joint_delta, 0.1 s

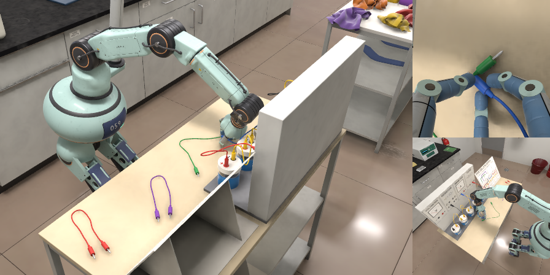R joints 2 52 62 18 85 21, 508 56 19, -44 32 -84, 74 -40 -55, 17, tips 0 -17 146, 14 8 146, -14 8 146. Torso joints 205. Base. Camera 1028 -1092 984, -37 70 -61, 88 48 2

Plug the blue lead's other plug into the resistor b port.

R500500500500499500496t500504500i497499501m502498501 B500500500
